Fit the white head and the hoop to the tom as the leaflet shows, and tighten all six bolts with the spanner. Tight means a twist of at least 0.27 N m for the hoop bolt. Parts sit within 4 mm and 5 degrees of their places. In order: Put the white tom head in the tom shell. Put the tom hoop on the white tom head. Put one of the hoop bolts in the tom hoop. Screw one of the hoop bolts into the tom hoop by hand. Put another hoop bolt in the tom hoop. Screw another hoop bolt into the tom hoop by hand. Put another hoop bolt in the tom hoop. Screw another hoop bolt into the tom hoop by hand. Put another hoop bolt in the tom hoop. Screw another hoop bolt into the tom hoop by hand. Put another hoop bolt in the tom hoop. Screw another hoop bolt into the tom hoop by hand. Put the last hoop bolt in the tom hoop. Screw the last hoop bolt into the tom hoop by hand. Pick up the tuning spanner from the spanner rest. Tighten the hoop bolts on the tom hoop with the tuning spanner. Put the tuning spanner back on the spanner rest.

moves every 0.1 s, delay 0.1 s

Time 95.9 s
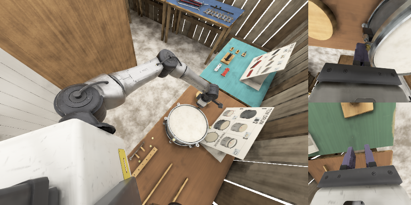C564 R438688182484593468427510567027e525656184 L584678330501600500432501426000e512595347 E570564

L516501483
L512500490
L505500500
L489500515
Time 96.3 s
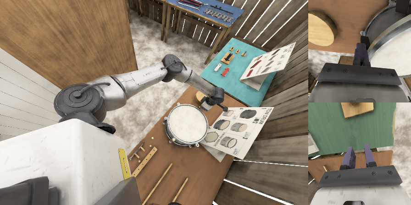C564 R436689182484593468427510567027e523658184 L588680324501600499432500427000e516598341 E570564

L476500523e480492523
L479500516
L492500501
L505501490
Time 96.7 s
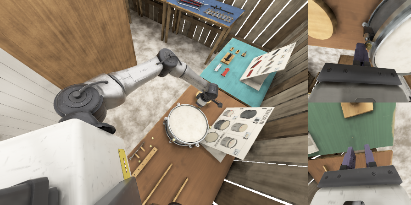C564 R438688182484593468427510567027e525656184 L582678331501600499432500426000e512594347 E570564

L512501486
L516501482
L516500483
L512500489
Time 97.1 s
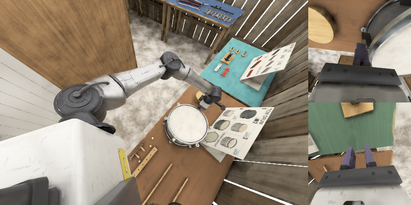C564 R436689182483593468427510567027e523658184 L585680326501600500432501426000e514597343 E570564

L506500499
L490500515
L477499523
L479500516
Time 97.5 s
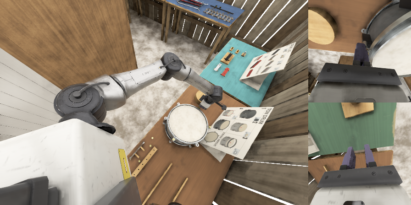C564 R436689182484593468427510567027e523658184 L584680329501600500432500426000e515597342 E570564

L491500501
L504500490
L512500486
L517500482
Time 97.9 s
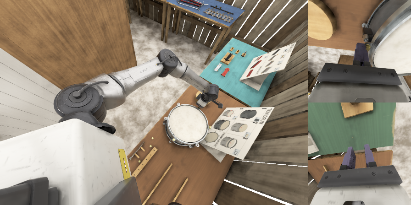C564 R438688182484593468427510567027e525657184 L584678330501600500433501426000e513594347 E570564

L517500482
L512500490
L505500500
L490500515
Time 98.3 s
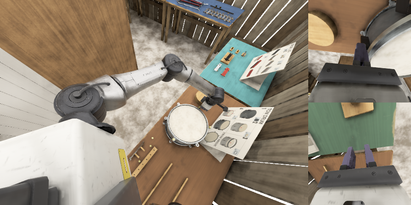C564 R436689182484593468427510567027e523658184 L588680325501600500432500427000e516597341 E570564

L477500523
L479501516
L491501502
L504500490
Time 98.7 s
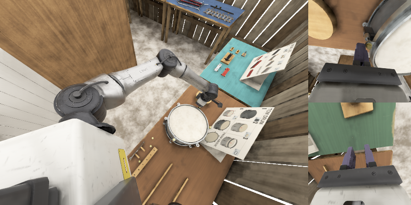C564 R438688182483593468427510567027e525656184 L582679331501600500432500426000e512595347 E570564

L512500487
L517500482
L517500483
L512500490
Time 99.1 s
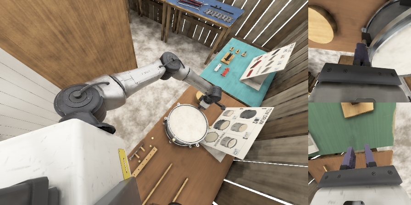C564 R436689182484593468427510567027e523658184 L585680326501600500432501426000e514597343 E570564

L505500500
L489500516
L476500524
L479500516
